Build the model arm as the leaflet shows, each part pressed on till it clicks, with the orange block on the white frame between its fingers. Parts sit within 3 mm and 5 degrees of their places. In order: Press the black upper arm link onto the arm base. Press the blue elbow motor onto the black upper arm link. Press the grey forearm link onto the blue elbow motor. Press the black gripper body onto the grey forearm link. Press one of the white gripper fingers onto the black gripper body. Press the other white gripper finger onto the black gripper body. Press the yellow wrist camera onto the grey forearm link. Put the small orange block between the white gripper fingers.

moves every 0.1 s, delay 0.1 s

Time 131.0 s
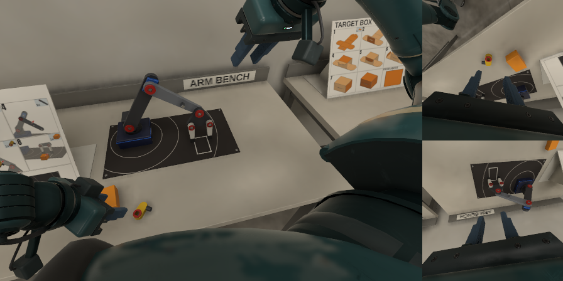C548 R514549345469583546411491455036e594545324 L443608297512591541411491546048e376534236 E468548

L510518507502489493500
L507519506501494496500e504517507
L504520504e505514507
L501513502e502508503
Le500502500
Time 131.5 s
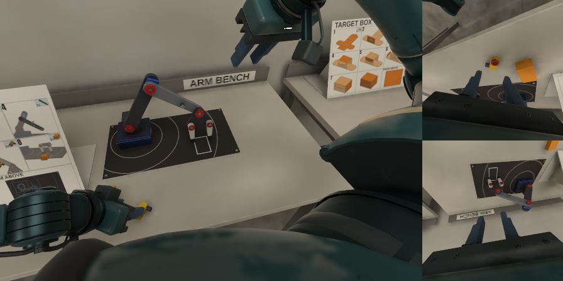C548 R514549345469583546411491455036e594545324 L447618300514589544406498533048e378545240 E468548

hold
L500500500
L500502501
L501511503
L501520505500502500500
L501523506501503500500
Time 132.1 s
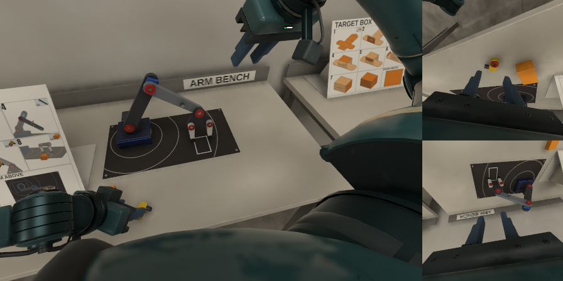C548 R514549345469583546411491455036e594545324 L447620300514589544406498533048e378547241 E468548

L501521505
L501517503500501500500e504509504
L501513502e503504504
L501507501
hold
